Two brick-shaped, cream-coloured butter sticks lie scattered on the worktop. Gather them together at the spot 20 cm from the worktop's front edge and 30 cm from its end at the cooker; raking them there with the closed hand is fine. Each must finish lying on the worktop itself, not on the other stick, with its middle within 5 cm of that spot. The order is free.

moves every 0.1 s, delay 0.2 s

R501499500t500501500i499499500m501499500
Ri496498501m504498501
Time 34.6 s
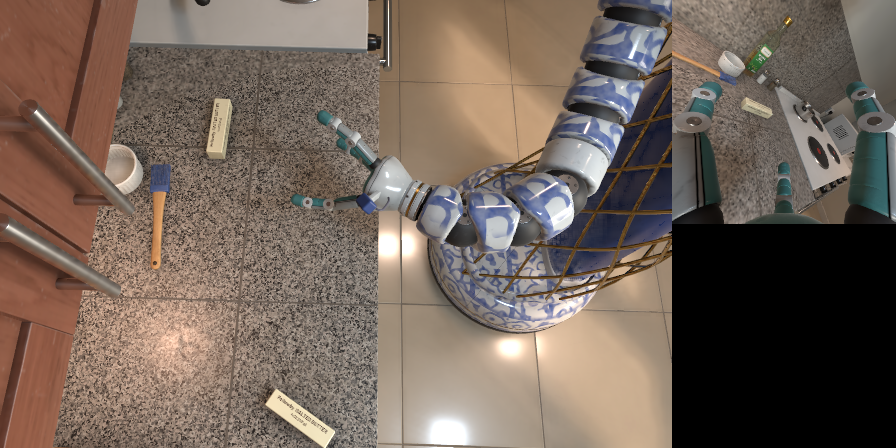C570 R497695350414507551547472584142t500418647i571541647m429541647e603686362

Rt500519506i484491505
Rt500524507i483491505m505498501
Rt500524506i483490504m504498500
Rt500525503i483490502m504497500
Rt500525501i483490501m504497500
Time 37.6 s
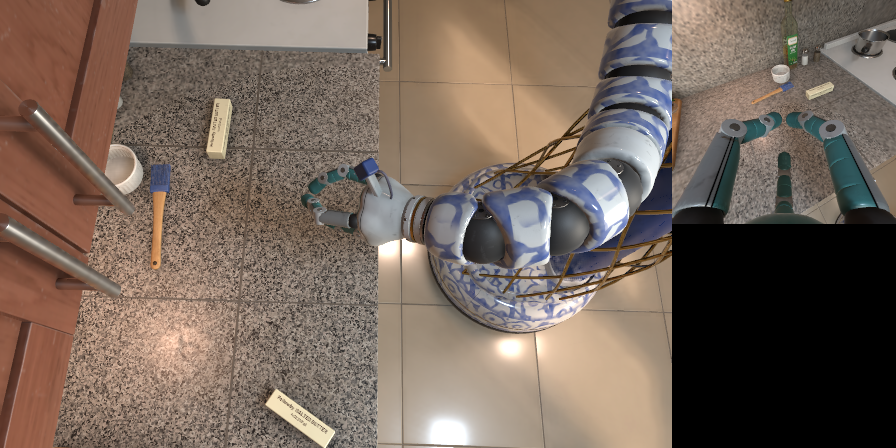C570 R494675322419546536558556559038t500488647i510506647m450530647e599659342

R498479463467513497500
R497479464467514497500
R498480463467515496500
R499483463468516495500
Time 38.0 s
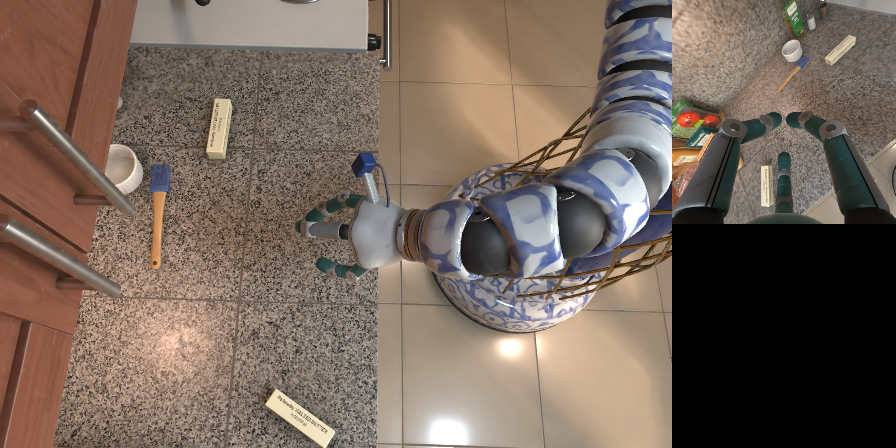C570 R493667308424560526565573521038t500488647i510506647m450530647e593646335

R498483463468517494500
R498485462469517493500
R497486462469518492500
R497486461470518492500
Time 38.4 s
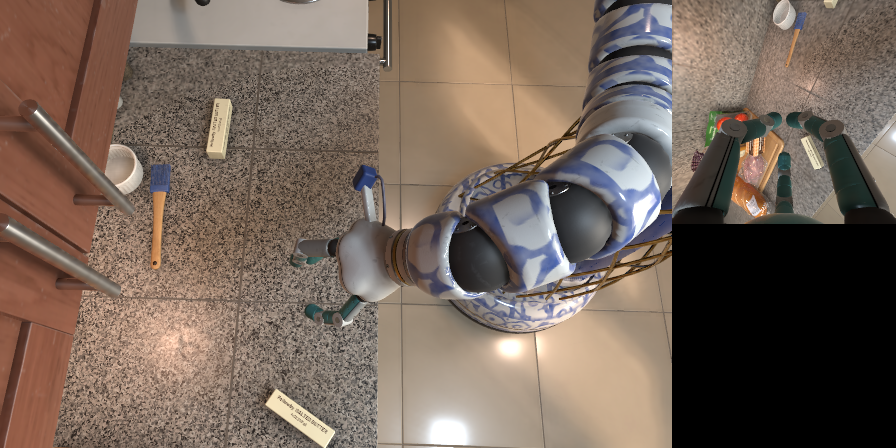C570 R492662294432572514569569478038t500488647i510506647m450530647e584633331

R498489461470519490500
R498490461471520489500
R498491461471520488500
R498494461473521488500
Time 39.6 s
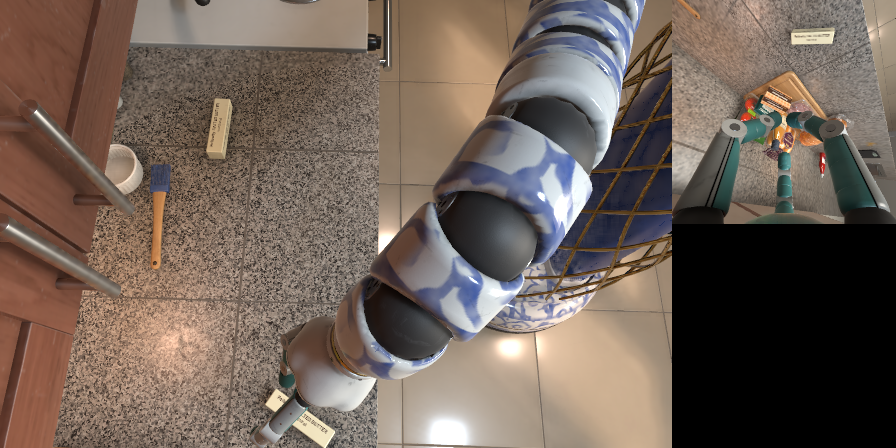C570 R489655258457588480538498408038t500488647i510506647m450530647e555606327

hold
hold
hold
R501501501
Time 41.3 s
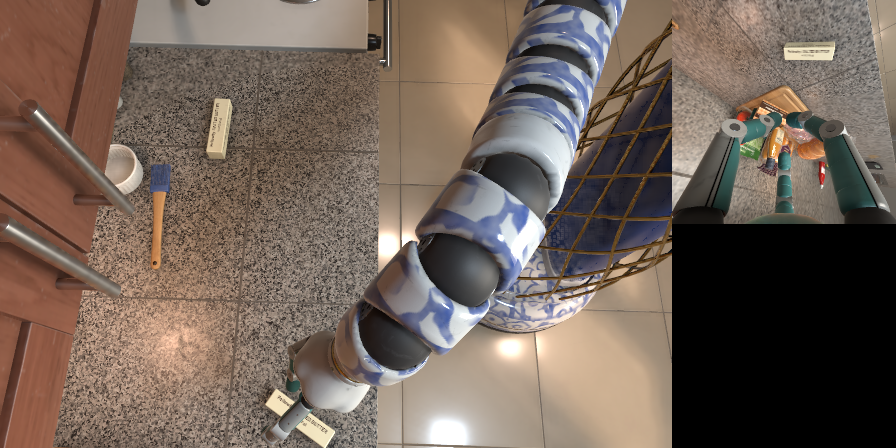C570 R489679258457588480538498408038t500488647i510506647m450530647e555628327

R501525500e499526500
R501525501e499526500
R501524501e499526500
R501525501e500527500
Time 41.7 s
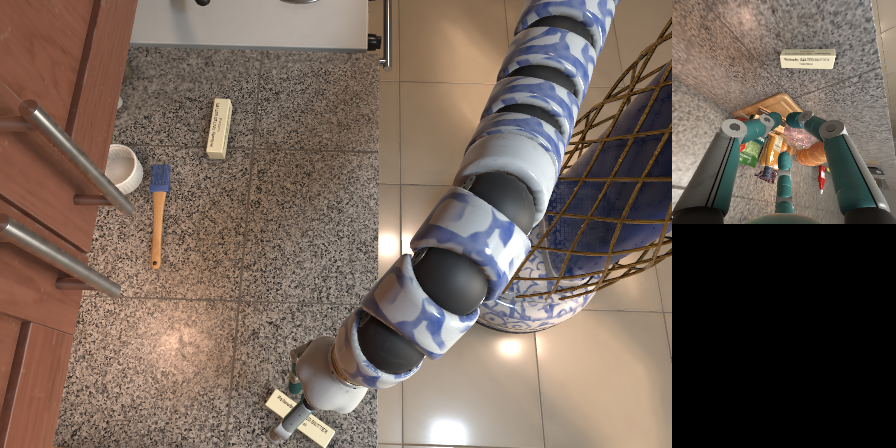C570 R489689258457588480538498408038t500488647i510506647m450530647e555637327

R501526500e500527500
R501526501e499527500
R501526501e499527501
R501526501e500527501
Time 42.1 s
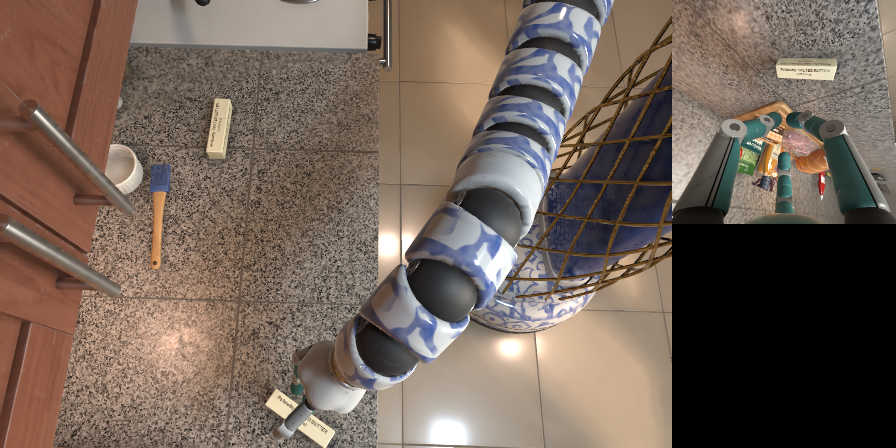C570 R489698258457588480538498408038t500488647i510506647m450530647e555647327

R501526500e500527500
R501523500e500526500
R501519501e499523500
R501513501e499515501
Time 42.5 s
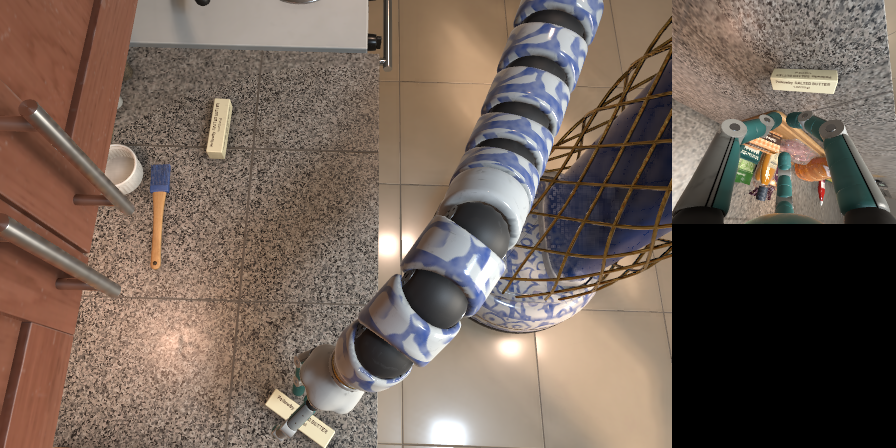C570 R489708258457588480538498408038t500488647i510506647m450530647e555657327

Re500509499
R501501500
hold
hold
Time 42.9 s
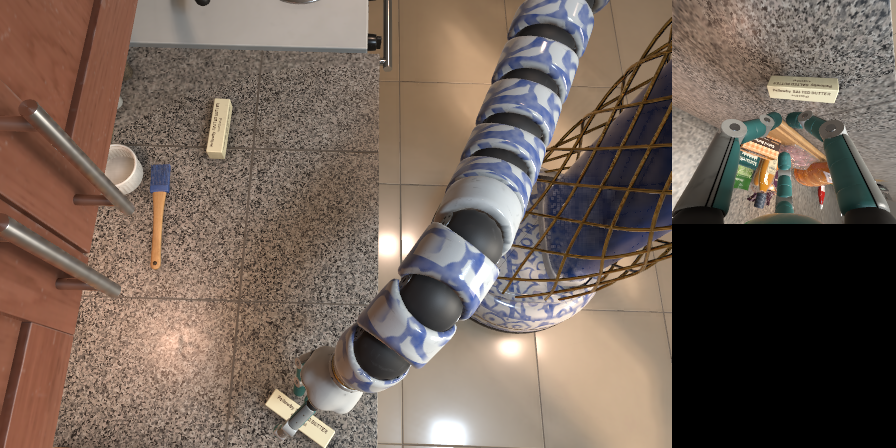C570 R489713258457588480538498408038t500488647i510506647m450530647e555663327

R502508500
R503517500
R504527499
R505533499499500500500
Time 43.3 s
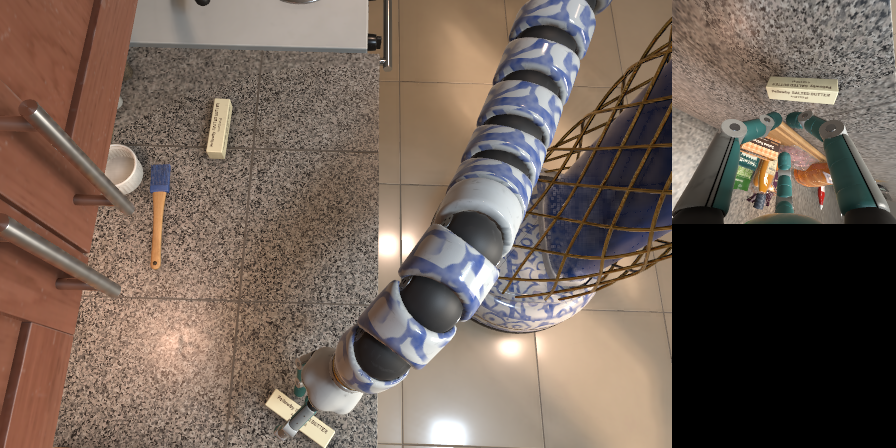C570 R490714258457588480538498408038t500488647i510506647m450530647e555664327

R505536499
R505535499
R503529497
R501523496
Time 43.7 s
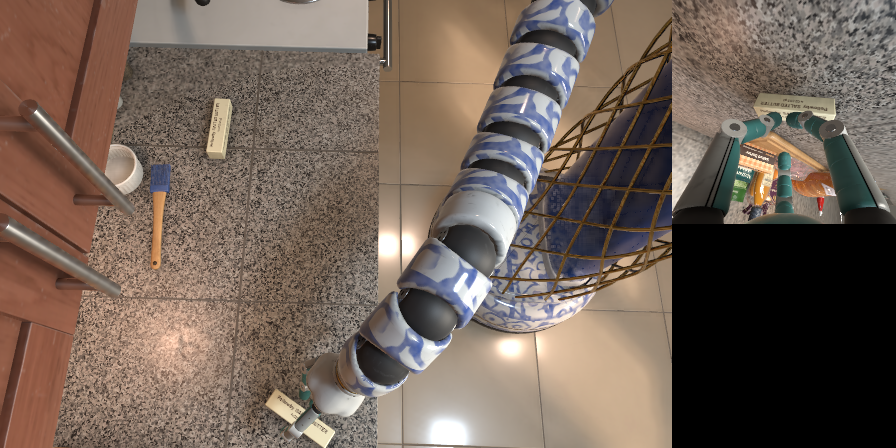C570 R491726257457588480538497408038t500488647i510506647m450530647e556671327

R499516495
R499511496
R500507498
R500503499
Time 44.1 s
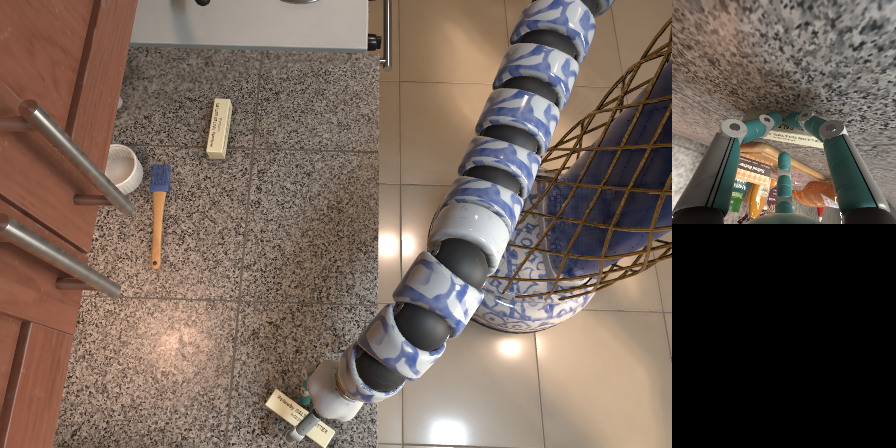C570 R490735255457588480538497408038t500488647i510506647m450530647e555673327

hold
hold
hold
Ri501500500
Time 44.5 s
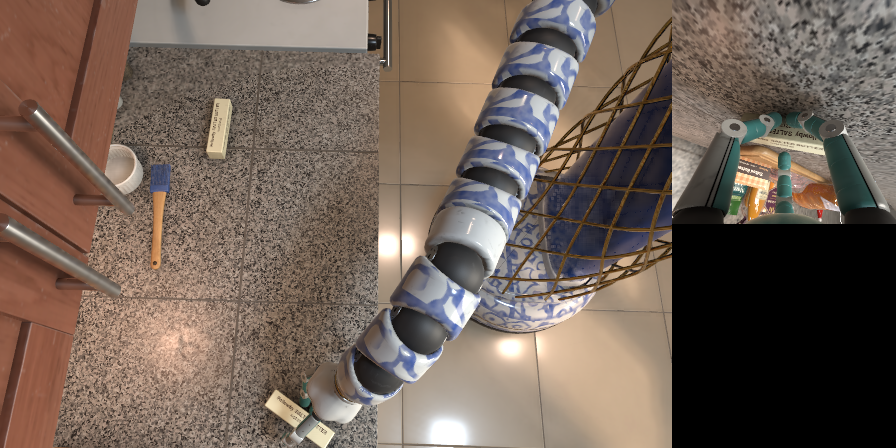C570 R490736255457588480538497408038t500488647i510506647m450530647e555673326

Rt500504500i497498500m508495500
Rm513492501
Rt500503500m508495503
Ri497499500m515491498
Ri496499499m515491497
Ri495499498m515491497
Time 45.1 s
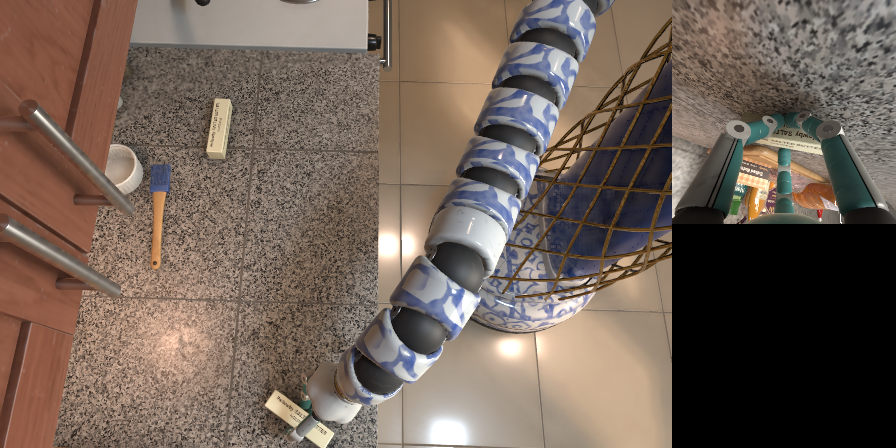C570 R490736255457588479538497408027t500492647i508504647m459524648e555673326

Ri494500497m515491496
Rt500502499i492500496m515491496
Ri491501496m515492496
Rt500504498i490502495
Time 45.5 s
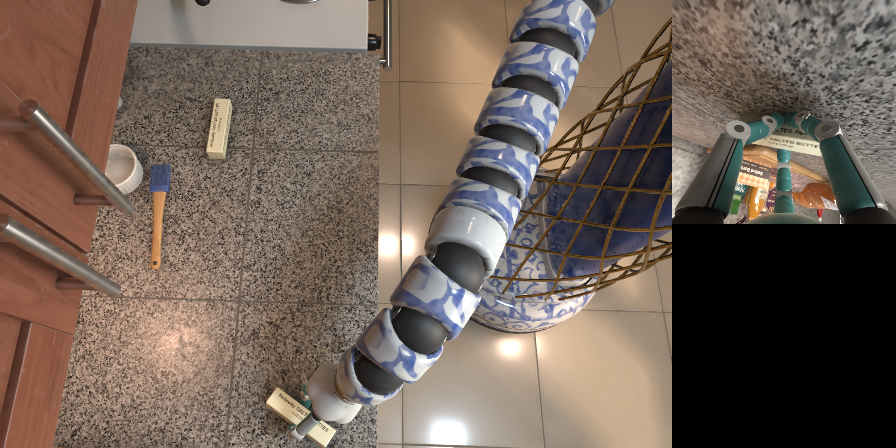C570 R490736255457588479538497408023t500491647i509503647m465520647e555673326

Ri488503494
hold
hold
R501491500
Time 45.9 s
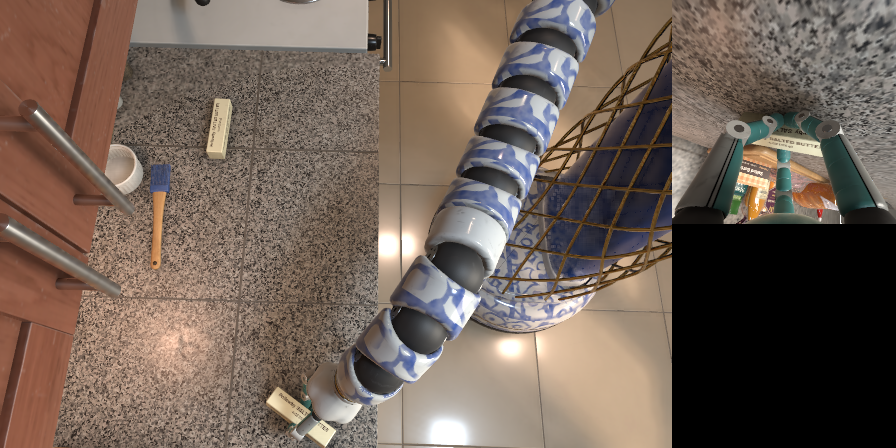C570 R490736255457588479538497408022t500492647i508503646m466519646e555673326

R501482502
R500472507500501500500
R498468516500503500500
R496471528500505500500
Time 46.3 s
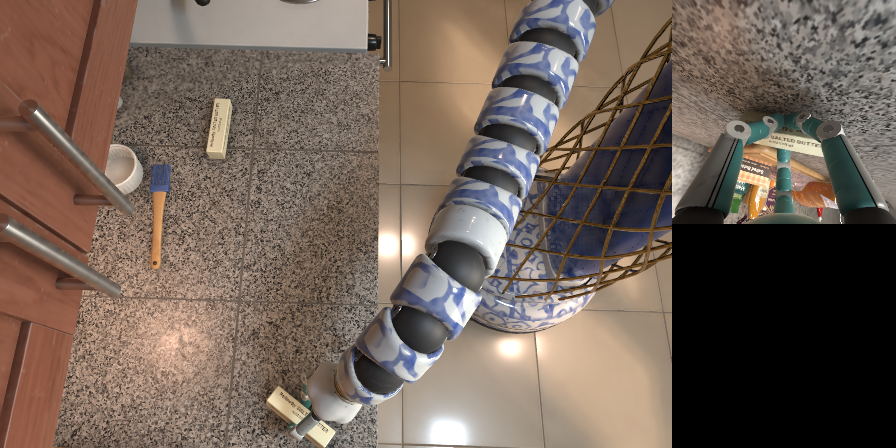C570 R490734255457588479538497408021t500492646i507504646m466519646e555672326

R493477540501507499500
R491486550501507499500
R489493557501508500500e507519522
R488499561501508500500e508515527
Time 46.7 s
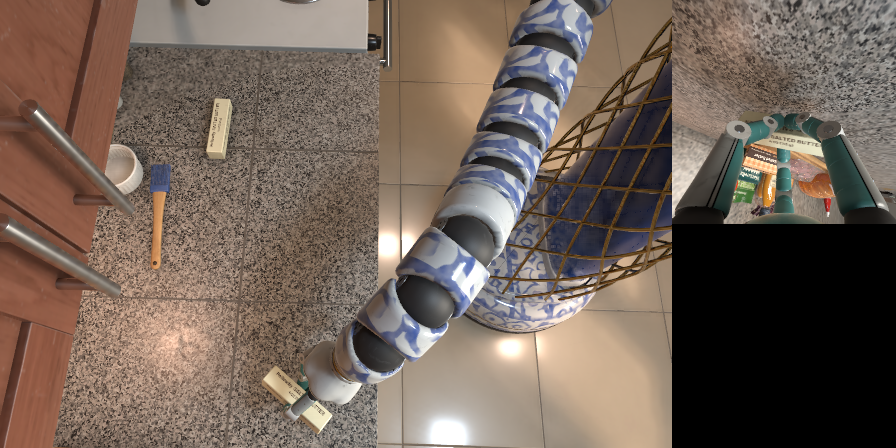C570 R489723264457588481533496406021t500492646i507504646m466519646e557674330

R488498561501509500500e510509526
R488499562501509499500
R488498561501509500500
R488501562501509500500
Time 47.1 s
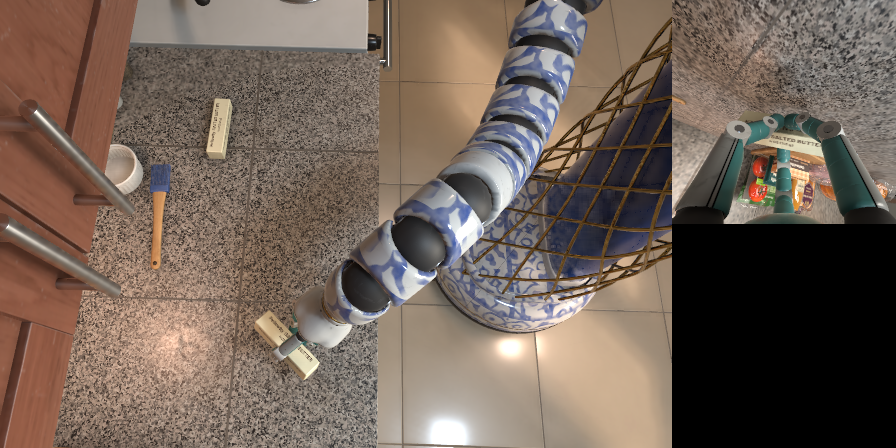C570 R485722285456588486524496403021t500492646i507505646m466519646e561680339

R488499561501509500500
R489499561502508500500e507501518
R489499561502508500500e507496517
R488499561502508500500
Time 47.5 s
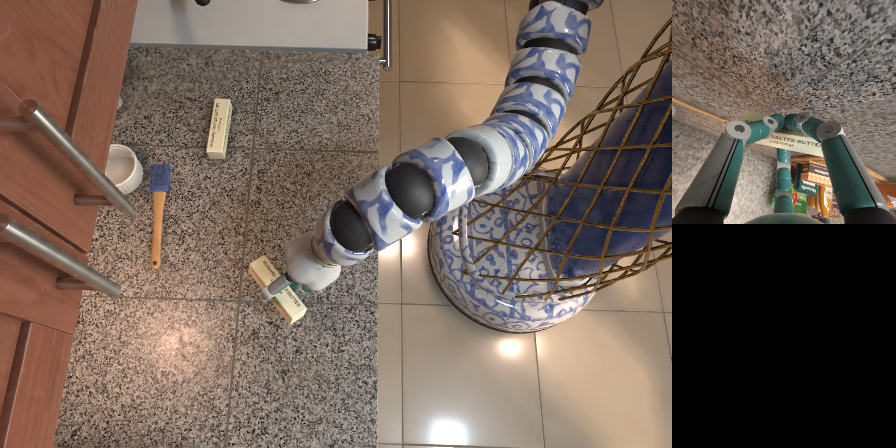C570 R481722307455589490514496401021t500492646i507505646m466519646e564685346

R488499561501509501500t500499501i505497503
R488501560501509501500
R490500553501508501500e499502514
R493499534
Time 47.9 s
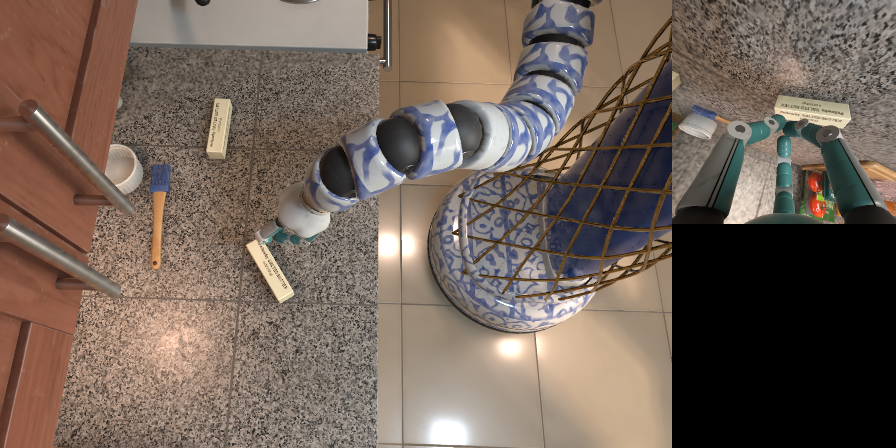C570 R477722330454589495504497400009t500493646i500507643m479512643e566685352

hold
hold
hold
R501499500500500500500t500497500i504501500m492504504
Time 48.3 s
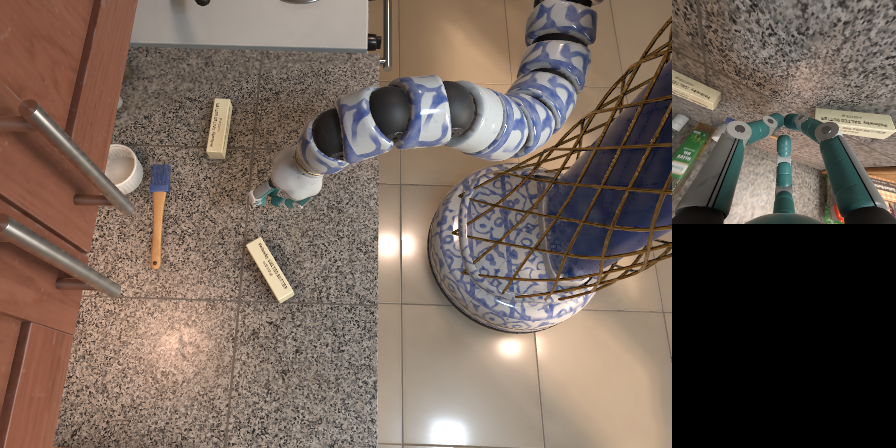C570 R474722344453588498498497400010t500492647i506505647m480512643e566686356

Rm485509504
Rm485509504
Rm485509503
Rm486508501
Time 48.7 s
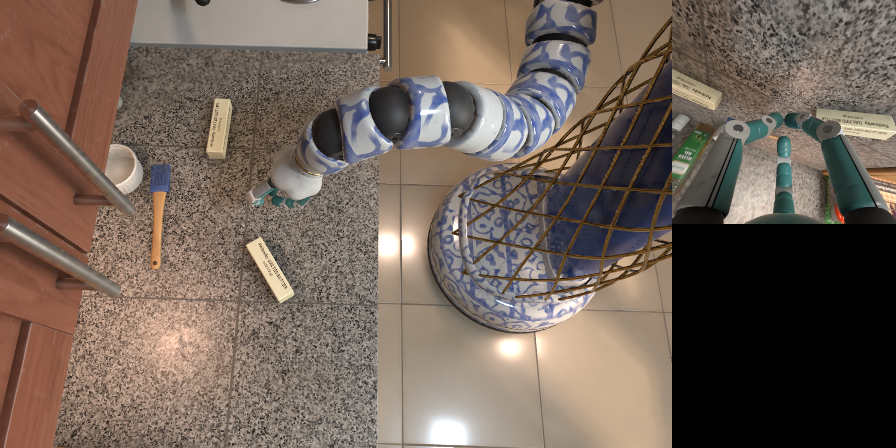C570 R474722344453588499497497400018t500490647i509505647m474515646e566686356

Rm487507500
Rt500500499m489506498
hold
hold
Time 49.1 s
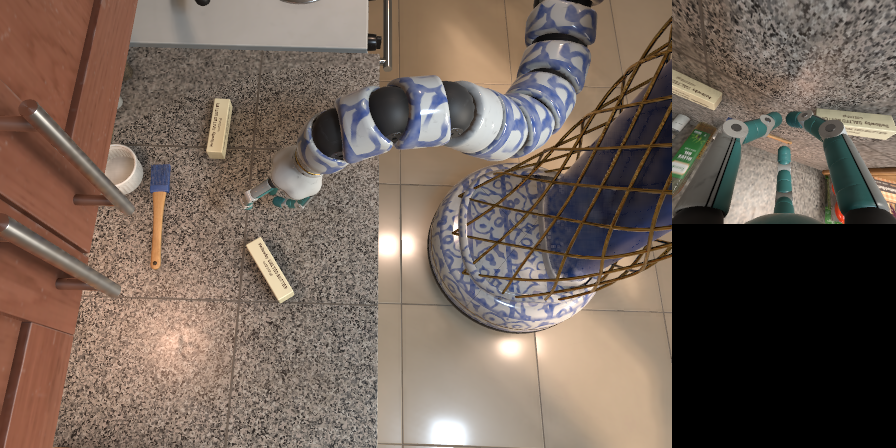C570 R474722344453588499498497400033t500489647i510506647m457525648e566686356

hold
hold
R502498492497498497500
R504497483493496494500
R505495477490494491500
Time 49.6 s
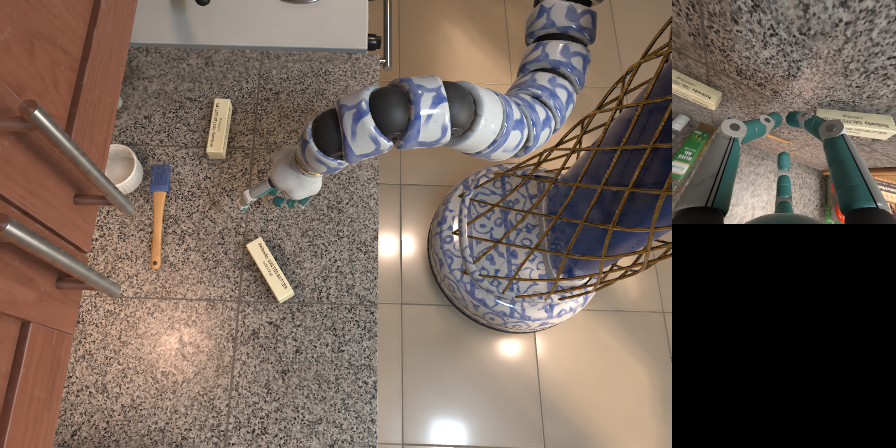C570 R474722344453588499498497400038t500489646i510506647m450529647e566686356

R506494473488493489500
R506493472487493489500e475487514
R507493471486492489500e474492516
R507493471486492489500e472495518
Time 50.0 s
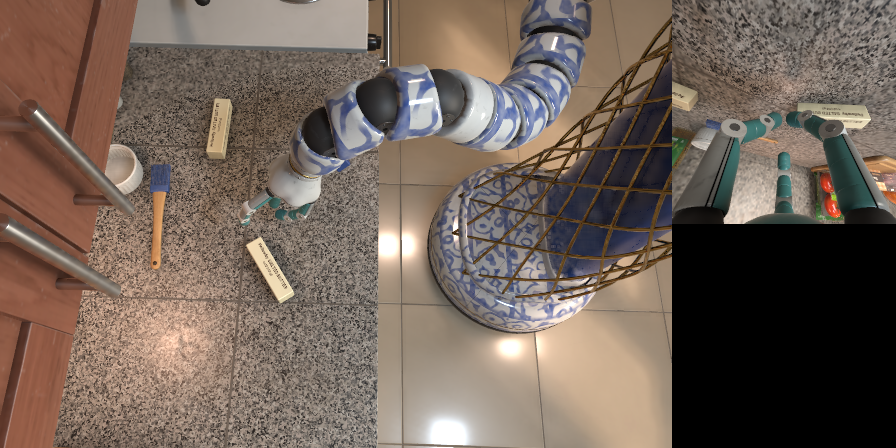C570 R475721336462592487503487401038t500489646i510506647m450529647e561681359

R506494472486492489500
R507495475487493490500
R506495480489494492500
R505497487492496494500
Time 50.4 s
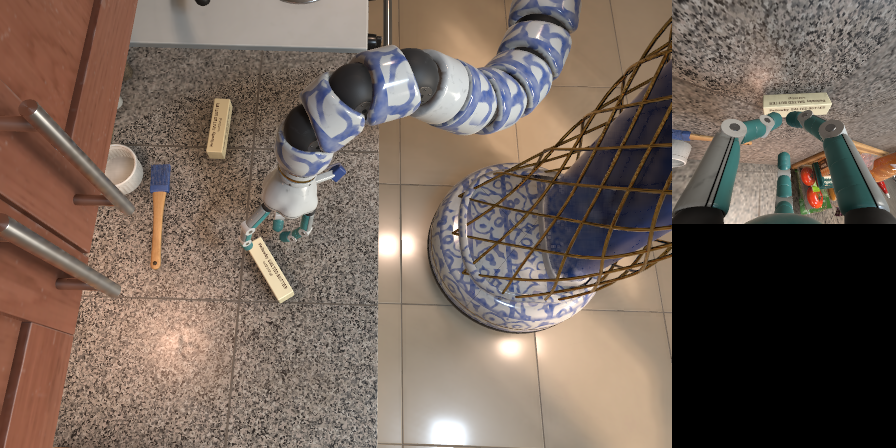C570 R477719325476592469509470405038t500489646i510506647m450529647e552679364

R504498492
R503498496497498498500
R502499498
hold
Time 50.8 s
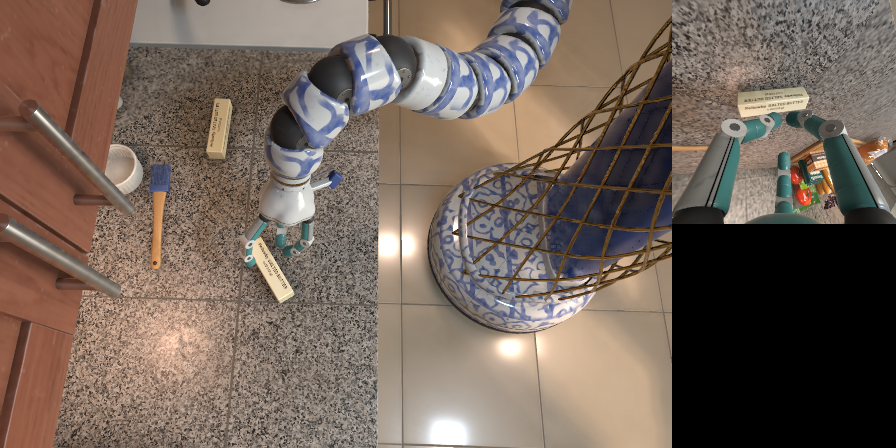C570 R479718319485590459511460409038t500489646i510506647m450529647e547677369

hold
R501509499500501500500
R500518498
R500528498
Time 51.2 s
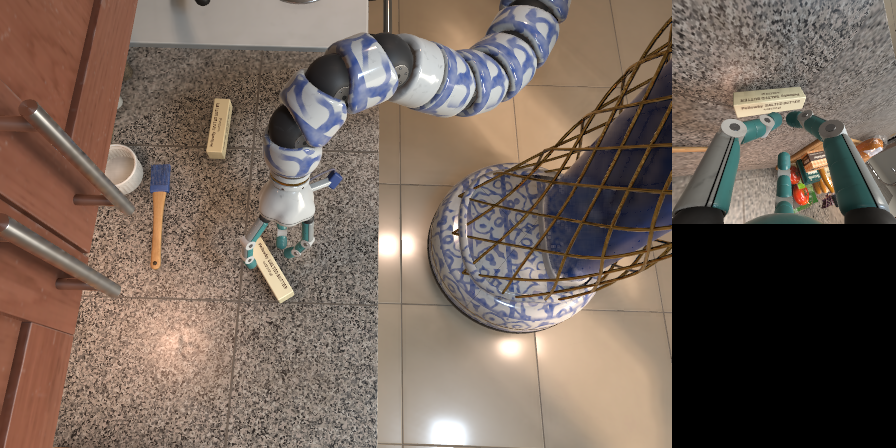C570 R479718318486589457512459410038t500489646i510506647m450529647e546677370

R499531497
R498530496
R497526496
R496519497
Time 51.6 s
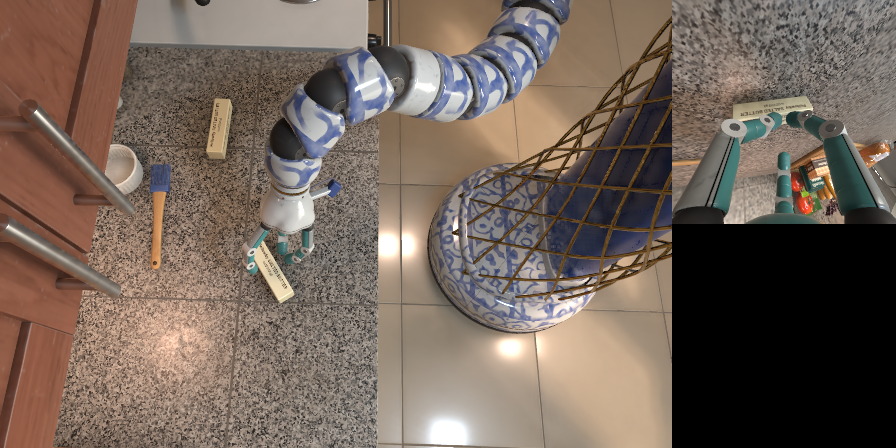C570 R478726318486589457511459410038t500489646i510506647m450529647e547682371

R496512497499501501500
R498507498
R499503499
R500501499
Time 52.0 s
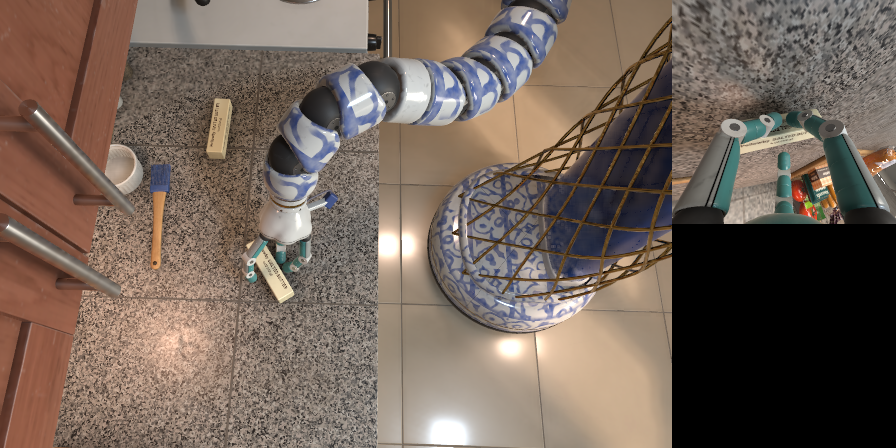C570 R477735317486589457511459410038t500489646i510506647m450529647e546687373

Rt500499501
hold
Rt500499501
hold
Rt500505500i497498500m508495500
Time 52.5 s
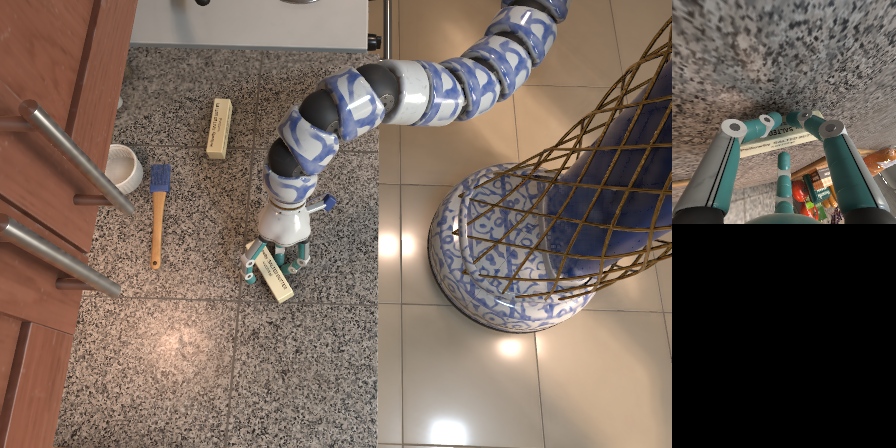C570 R476736316485589457510458410039t500488647i510506647m450529647e546687373

Rt500509500m514492501
Rt500504499m508496503
Rt500505498m516491498
Rt500501498m515491497
Rt500500499m515491497
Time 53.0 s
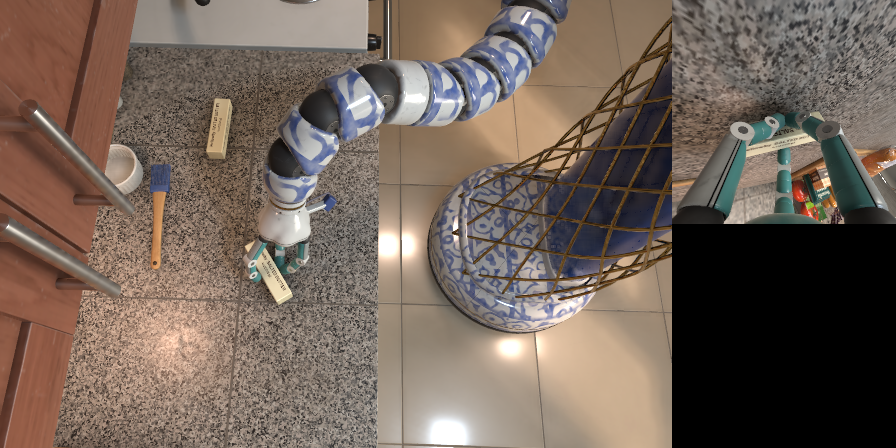C570 R476736316485589457510458410026t500493647i508505647m459523648e546687373

Rt500499499m515491496
Rt500499499m515491496
hold
Rt500502499i498501499
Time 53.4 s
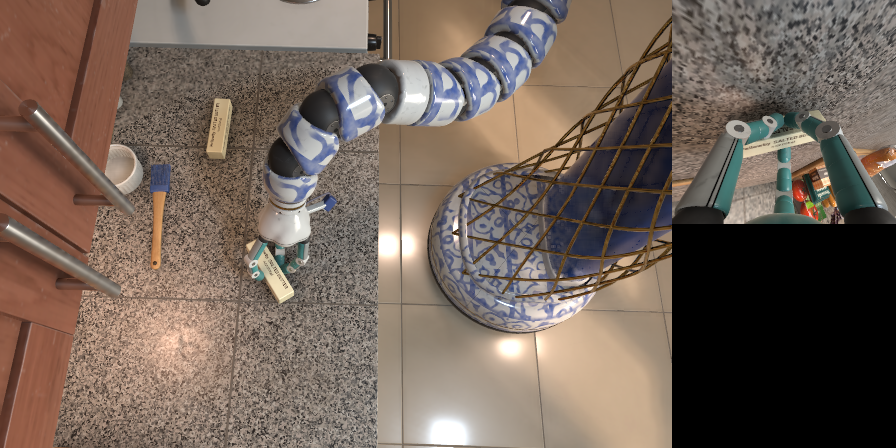C570 R476735316485589457510458410023t500491647i508504647m465520647e546687373

Rt500504499i496501498
Rt500505500i495502498
hold
hold
R501493500t500501499i499500500
